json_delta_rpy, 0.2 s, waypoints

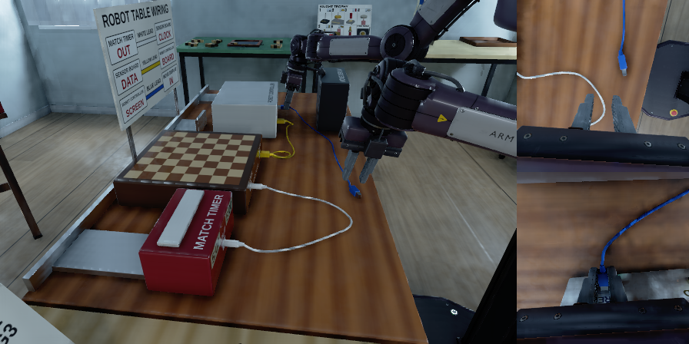R 522 -553 824, 21 1 -98, -6 100 0, 14. L 345 -1 866, 17 -14 -97, -98 -9 -16, 26. Base. Camera 459 613 1216, 12 -86 -50, -99 -14 -1

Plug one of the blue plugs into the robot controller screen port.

{"right": {"position": {"x": 2.1, "y": 1.2, "z": 0.6}, "rotation": {"roll": 0.0, "pitch": -0.1, "yaw": 0.2}, "grip": 0.00}, "left": {"position": {"x": -0.1, "y": 0.0, "z": -0.2}}}
